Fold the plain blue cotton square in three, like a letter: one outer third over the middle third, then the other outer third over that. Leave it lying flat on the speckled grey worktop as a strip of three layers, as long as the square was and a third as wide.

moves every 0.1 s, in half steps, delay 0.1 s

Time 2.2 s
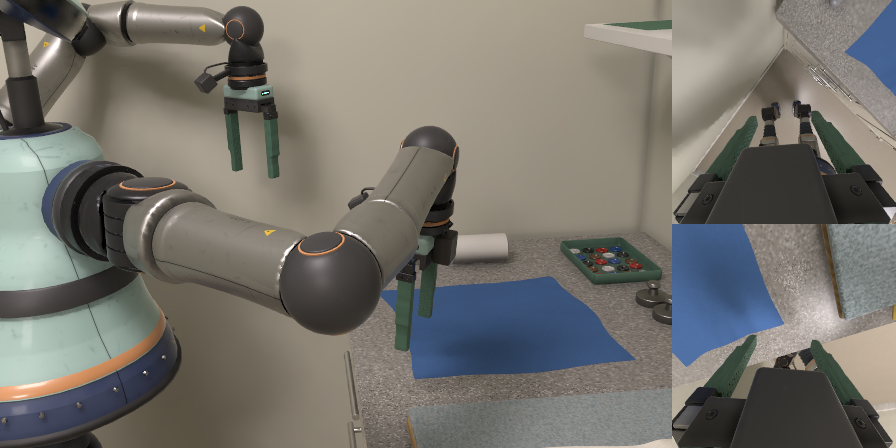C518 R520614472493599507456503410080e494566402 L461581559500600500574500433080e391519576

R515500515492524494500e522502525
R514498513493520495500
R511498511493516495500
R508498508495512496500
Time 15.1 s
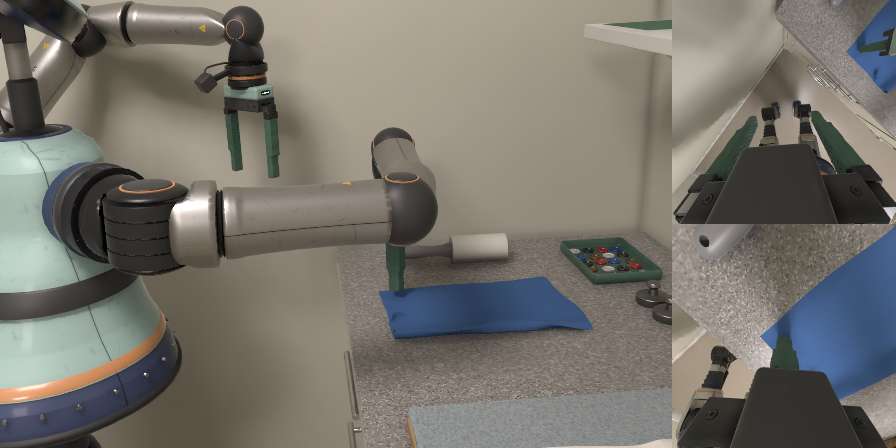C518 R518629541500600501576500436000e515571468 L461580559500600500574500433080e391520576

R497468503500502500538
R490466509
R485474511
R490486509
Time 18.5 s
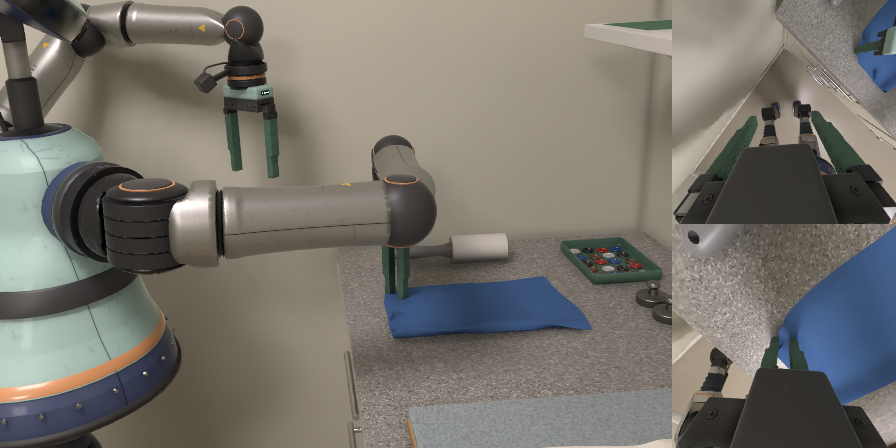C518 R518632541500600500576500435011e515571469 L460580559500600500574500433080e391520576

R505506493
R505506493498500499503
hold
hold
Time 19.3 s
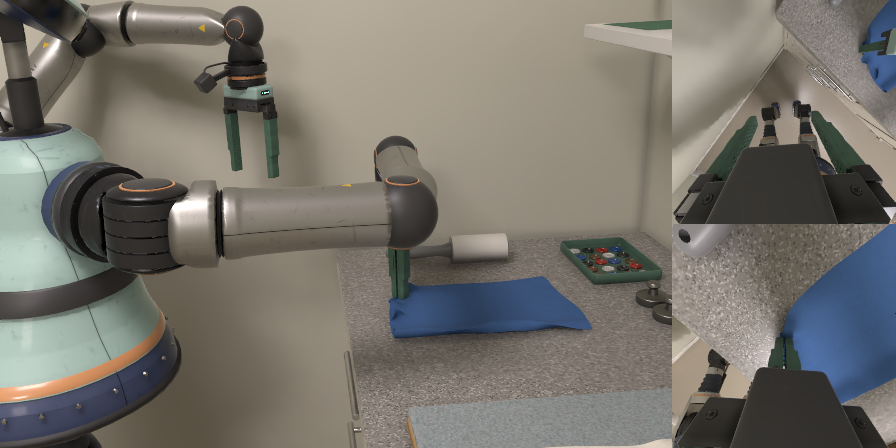C518 R519632539501600500576499435002e515571467 L461580559500600500574500433080e391520576

hold
R501504498499500502500
R501500498
R502488496
R503478497
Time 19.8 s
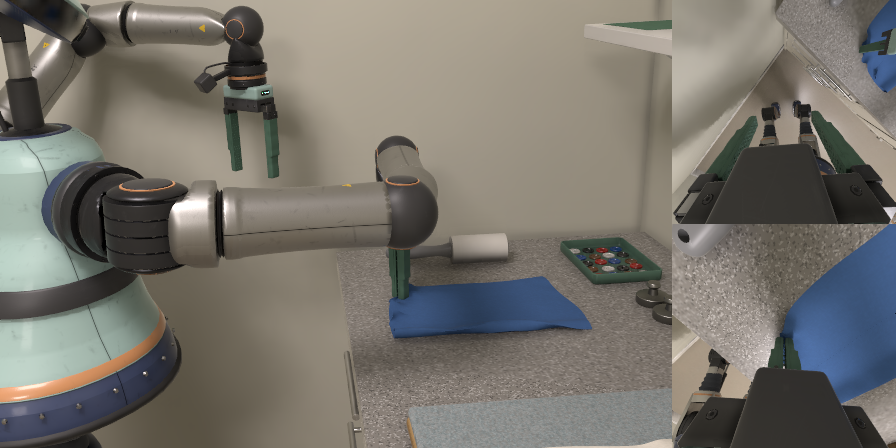C518 R519632539500600500576500435002e515571467 L461580559500600500574500433080e391520576

R503482499
R501492498
hold
R500500500
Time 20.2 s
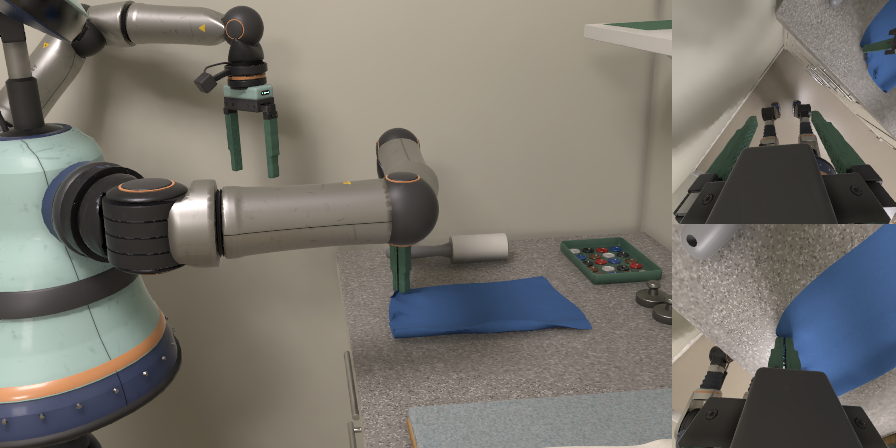C518 R520629539500600500576500435002e515570467 L461580559500600500574500433080e391520576

R500500500502502501500
R499492502504516502500
R502482501506528501500
R513472495506534501500
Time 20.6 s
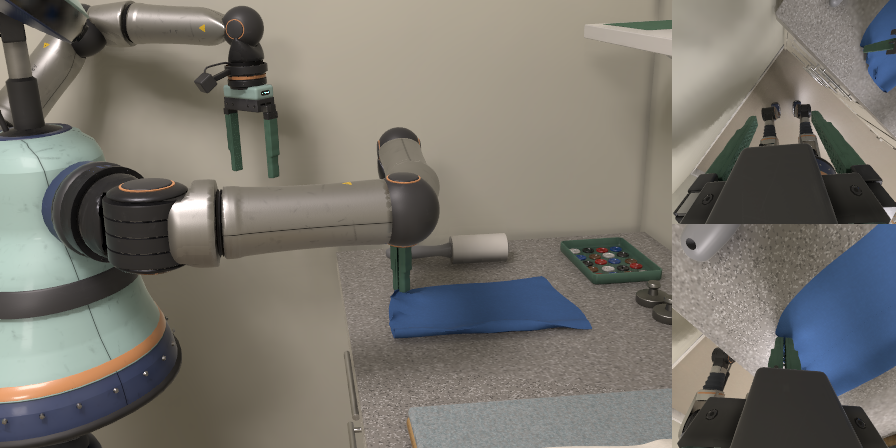C518 R520628539500600501572501431002e515570466 L461580559500600500574500433080e391520576

R526464489506534501500
R536460483506536501500
R539464480506536502500
R540470473506534502500
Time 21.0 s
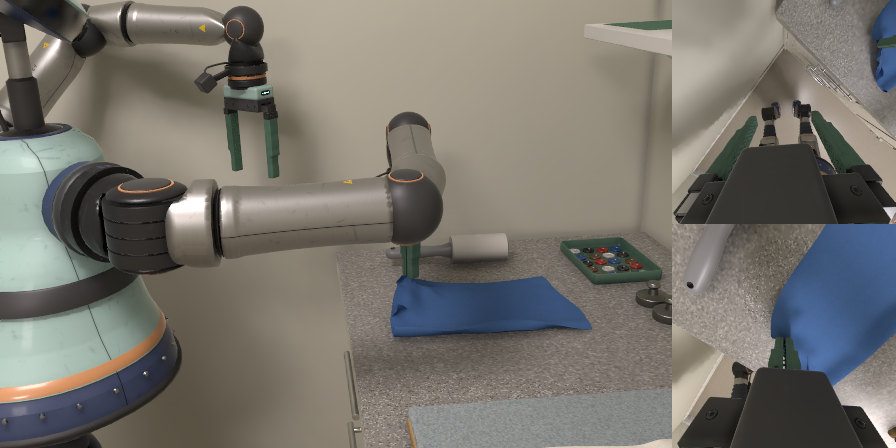C518 R525621537501600506552505415002e516568462 L461580559500600500574500433080e391520576

R540476467506534501500
R541480459506534501500e500490454
R539482454506534501500e499490452
R535484448506536501500e497494446
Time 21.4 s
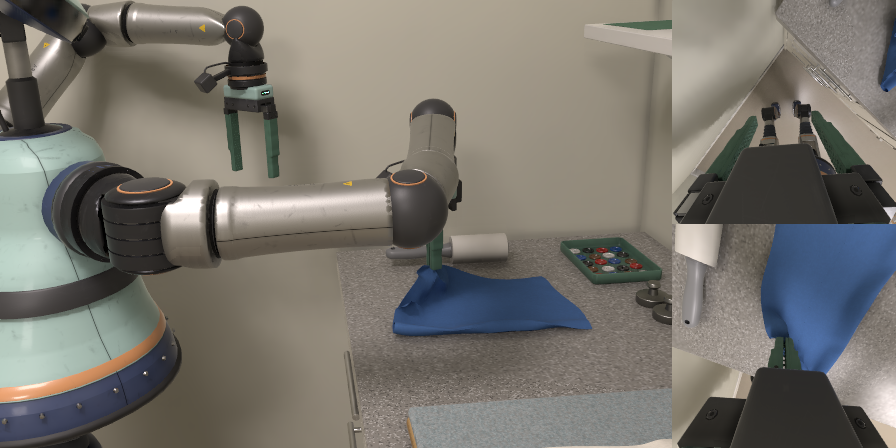C518 R534615530502599511528510405002e516566454 L461580559500600500574500433080e391519576

R528486445506534501500
R517490440506534501500
R500492435506534502500
R468496432506534502500
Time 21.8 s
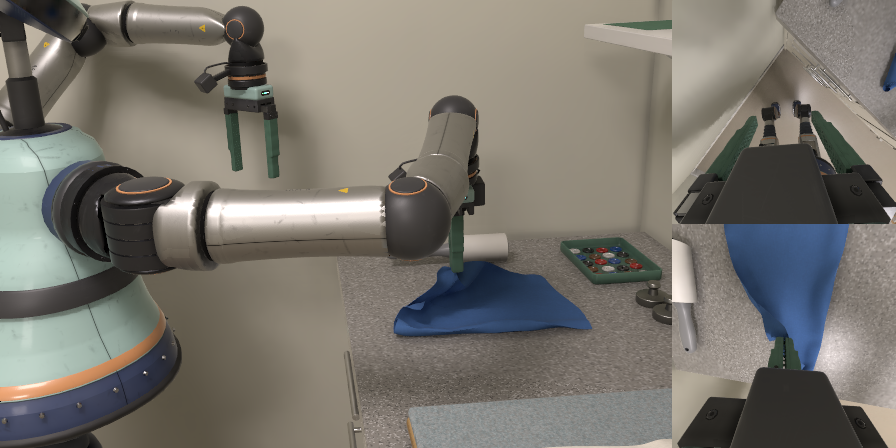C518 R540612517505599515502515401002e515566441 L461581559500600500574500433080e391519576

R439502433506536501500
R428516445506534501500
R428530465506534502500
R442548497505534504500
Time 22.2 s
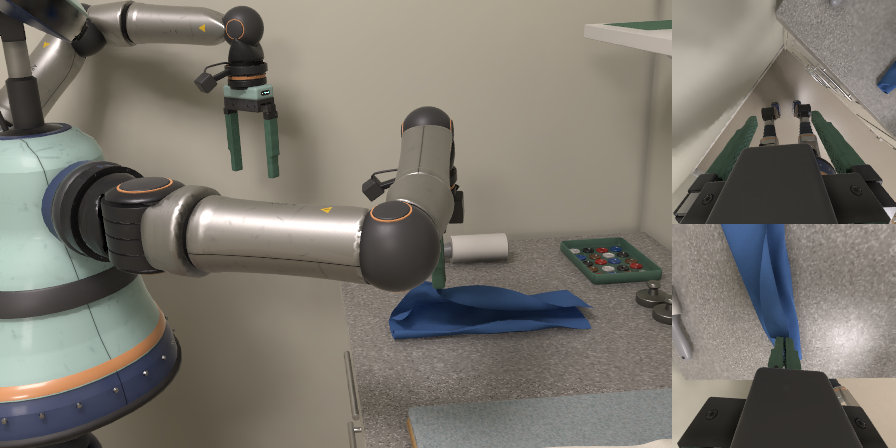C518 R530613504509598519476520405002e509567423 L461580559500600500574500433080e391519576

R462560523506534502500
R474562537506536502500
R480552537506534502500
R489528521504520502500
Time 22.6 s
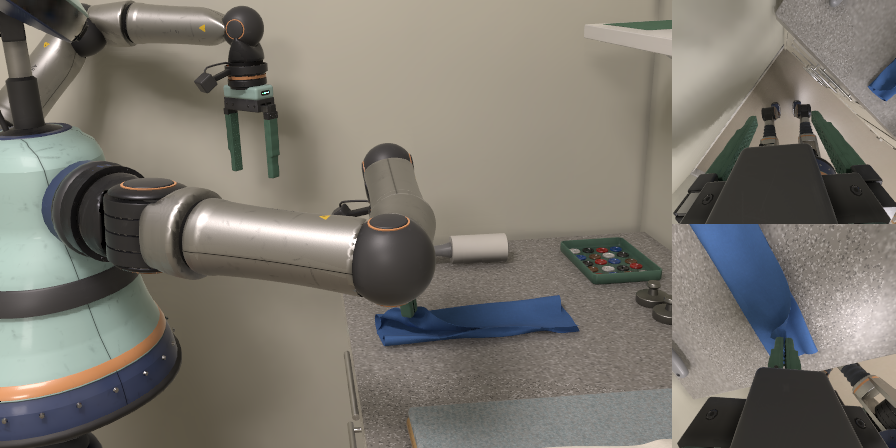C518 R520625506513597520452523416002e509569423 L461580559500600500574500433080e391519576

R498508506
hold
hold
hold
R500500500
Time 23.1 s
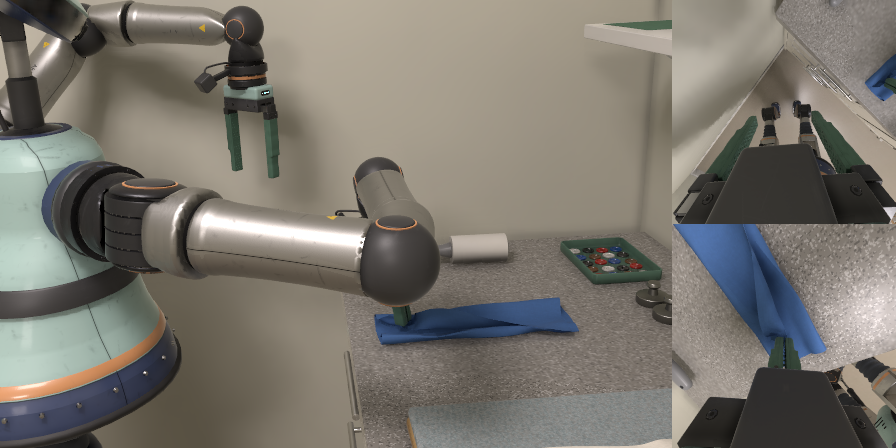C518 R519628509514597520445524420002e510570425 L461580559500600500574500433080e391519576

R496498498
R488490488
R478484475
R470488468
R469498471
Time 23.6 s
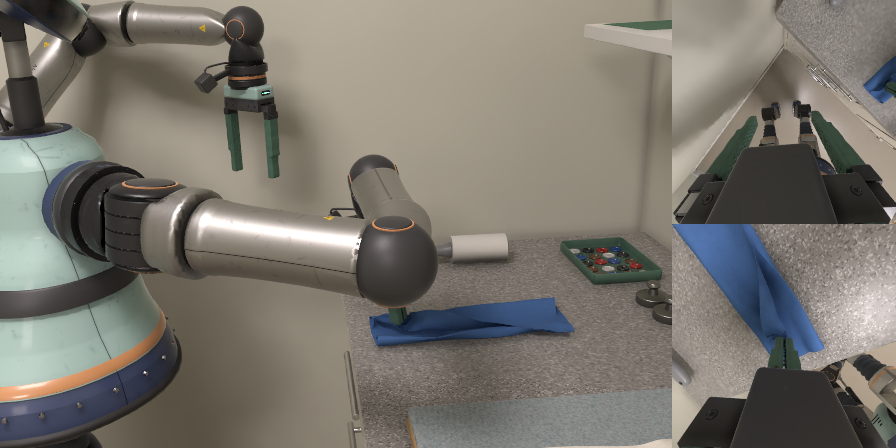C518 R516626507514597520445525420002e509570422 L461580559500600500574500433080e391519576

R485512489
R501518503
R504514506
hold
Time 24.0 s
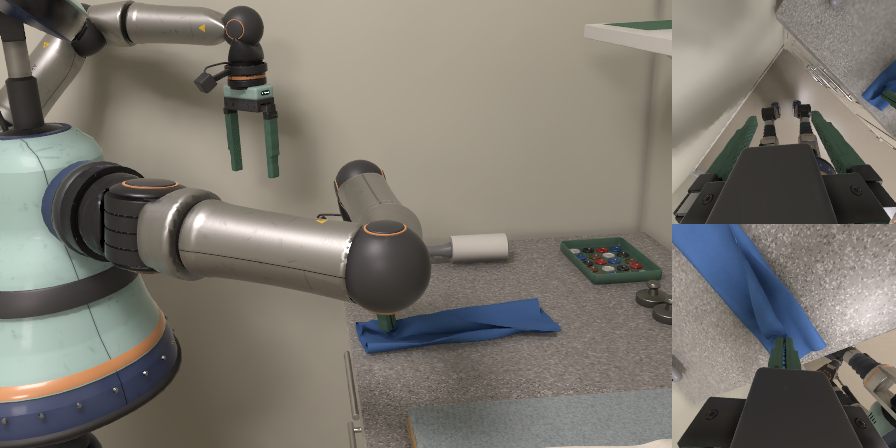C518 R513628503514597520445525420002e507570419 L461580559500600500574500433080e391519576

hold
hold
hold
R500500500500500500540
R500500500500500500540
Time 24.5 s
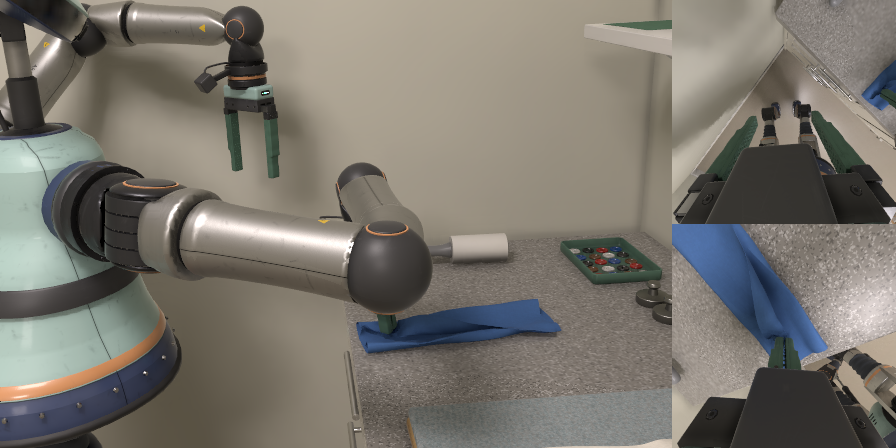C518 R513629504514597520445524420002e508570420 L461580559500600500574500433080e391519576

R500500500500500500536
hold
hold
hold
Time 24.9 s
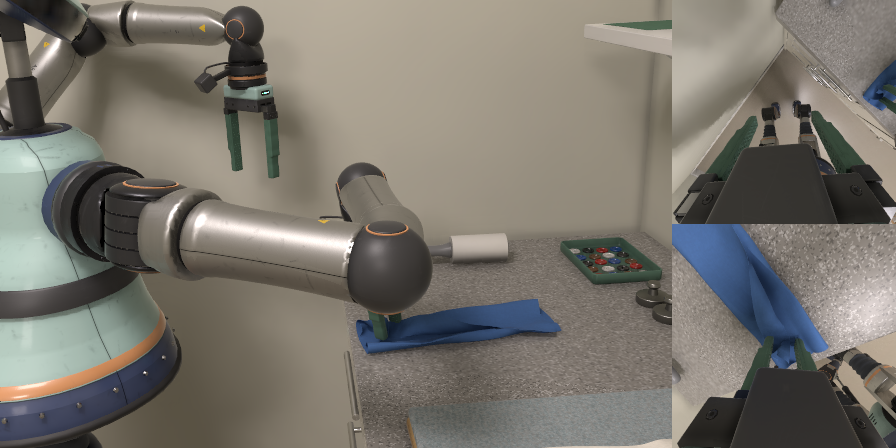C518 R513629504514597520445524420035e508570420 L461580559500600500574500433080e391519576

hold
hold
hold
R500478500
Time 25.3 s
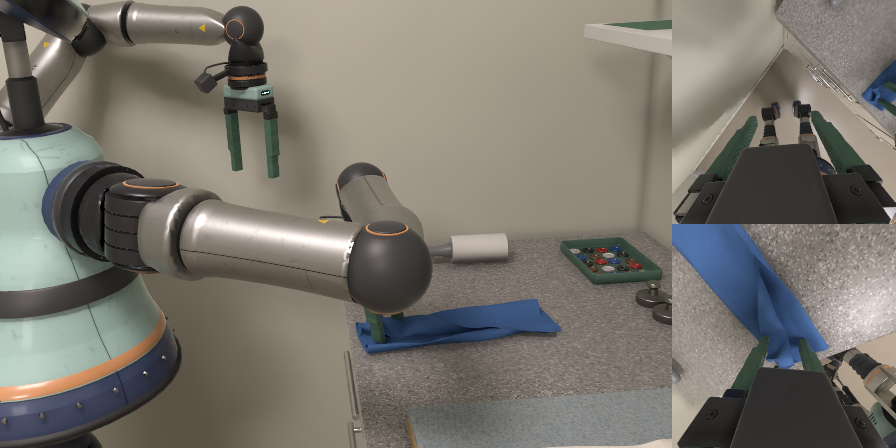C518 R513629504514597520445524420044e508570420 L461580559500600500574500433080e391519576

R500460500499496502497
R496464498493476506500
R494478499486452512500e512492518
R493486501484442517500e516492529
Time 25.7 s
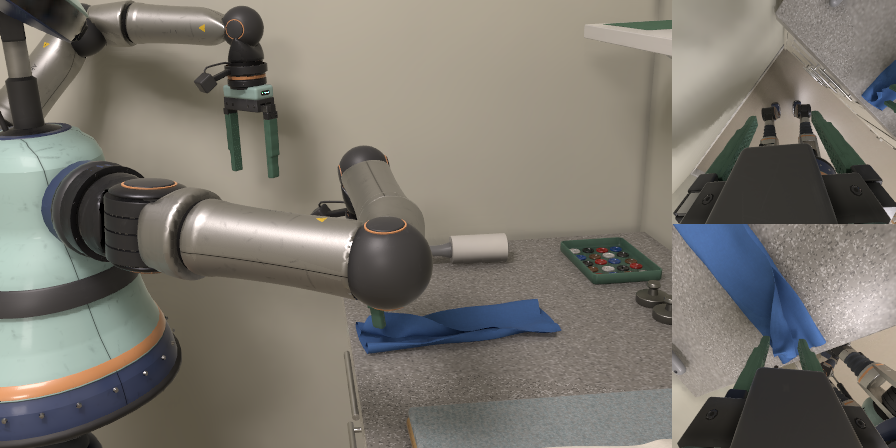C518 R512622504510598519451522416041e508569420 L461580559500600500574500433080e391519576

R494488504484440517500e520496539
R493492506482440516500e521500548
R493492506482440516500e522500555
R492496508484442517500e520500556
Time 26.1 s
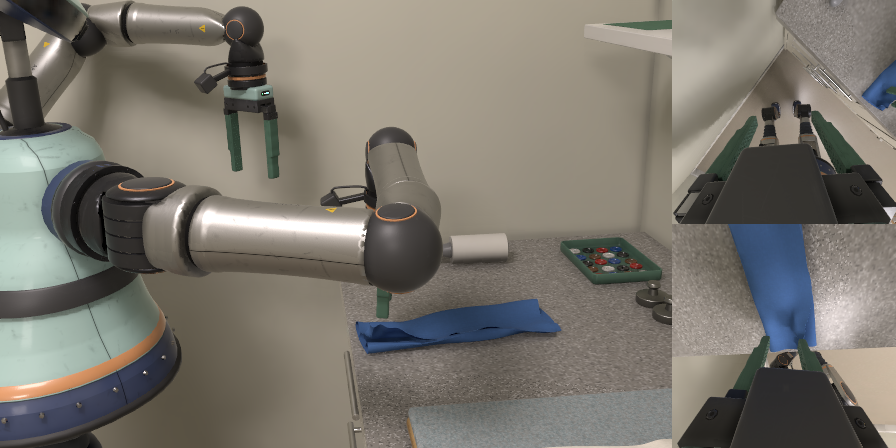C518 R511620504494599509485508401041e512568429 L461581559500600500574500433080e391519576

R492500508484442517500e518500560
R494500508485440515500
R497502507485440515500
R495504507482440516500e509494567 Le500500500
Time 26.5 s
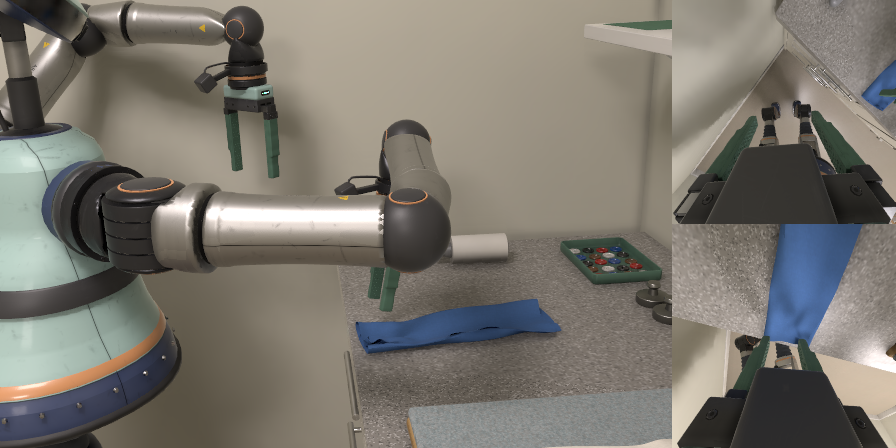C518 R509619506480597488535496406041e515568441 L461580559500600500574500433080e391519576

R497504507482440516500e505476565 Le500500500
R499502508485442515500e500462565
R499504506485442515500e497462564
R499504506484442517500e492464564
